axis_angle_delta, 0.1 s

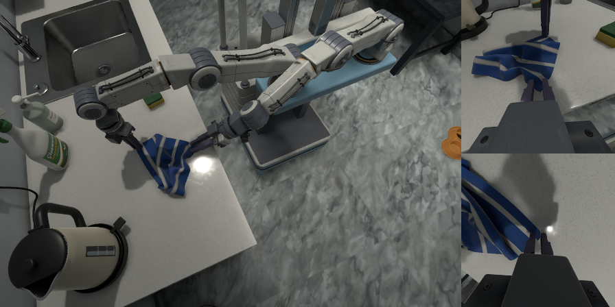R 305 -771 923, 4 4 -100, -61 -79 -6, 10. L 391 -589 925, -21 -79 -58, -97 26 0, 16. Camera 754 -575 1630, -38 11 -92, 39 92 -5

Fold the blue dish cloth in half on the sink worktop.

right position: 0.3 0.3 -0.3; rotation: 0.97 0.24 0.03 0.3; gripper: 0.5
left position: 0.1 0.3 -0.5; rotation: 0.99 0.16 -0.01 0.5; gripper: 0.8
